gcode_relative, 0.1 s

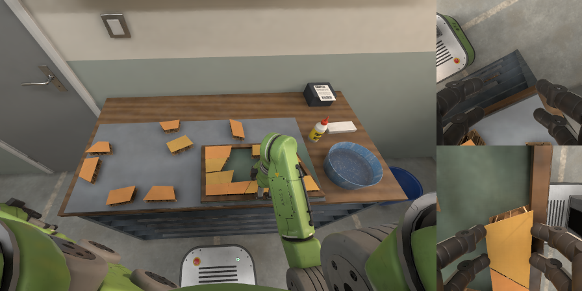R 350 -169 59, 0 0 -100, -100 -2 0, 45, tips 18 -31 146, 18 30 146, -18 30 146, -18 -30 146. L 228 526 119, 0 0 -100, 48 87 0, 56, tips 18 36 147, 18 -36 146, -18 -36 147, -18 37 147. Base. Head -3 56. Camera 102 -2 708, 56 -3 -83, -5 -100 0

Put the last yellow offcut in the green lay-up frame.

T1 G91 G1 X0.0 Y0.0 Z0.0 A0.0 B0.0 C0.0 S44.0
T1 M100 (thumb) 0.0 -3.1 -0.1
T1 M100 (index) 0.0 5.1 -0.1
T1 M100 (middle) 0.0 4.1 0.0
T1 M100 (ring) 0.0 -4.1 0.0
T2 G91 G1 X0.0 Y0.0 Z0.0 A0.0 B0.0 C0.0 S56.0
